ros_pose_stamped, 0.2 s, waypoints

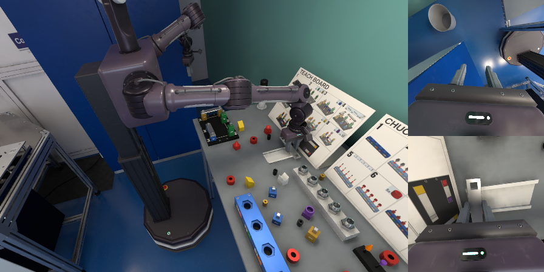R 652 -248 19, 1 0 -100, -100 2 -1, 27. L 323 533 142, -1 0 -100, -43 -90 0, 46. Base. Camera 180 -795 707, 10 74 -66, 97 -22 -11
right_pose: {position: {x: 0.6521, y: -0.2476, z: 0.0191}, orientation: {x: -0.700, y: 0.715, z: -0.002, w: 0.001}}
right_gripper: {position: 0.0271}
left_pose: {position: {x: 0.3225, y: 0.5334, z: 0.1423}, orientation: {x: 0.975, y: -0.223, z: -0.005, w: 0.001}}
left_gripper: {position: 0.0456}
base: {forward: 0.0000, left: 0.0000, turn_left: 0.000}

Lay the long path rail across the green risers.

right_pose: {position: {x: 0.6524, y: -0.2465, z: 0.0292}, orientation: {x: -0.700, y: 0.715, z: -0.002, w: 0.001}}
right_gripper: {position: 0.0000}
left_pose: {position: {x: 0.3225, y: 0.5333, z: 0.1423}, orientation: {x: 0.975, y: -0.223, z: -0.005, w: 0.001}}
base: {forward: 0.0000, left: -0.0001, turn_left: 0.000}
